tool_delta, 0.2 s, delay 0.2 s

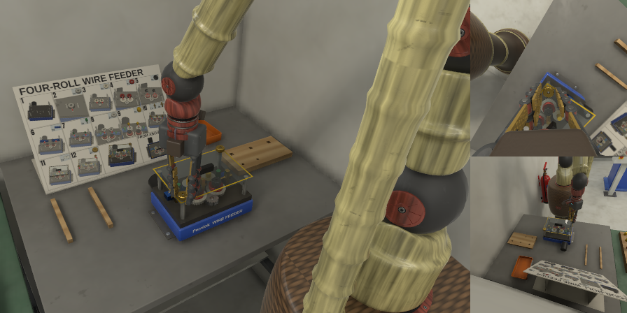R -76 576 678, 0 100 0, -95 0 31, 31. Base. Camera 726, 5 57 82, 100 -8 0

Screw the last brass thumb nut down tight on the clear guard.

R500500500500500474482 B500500500
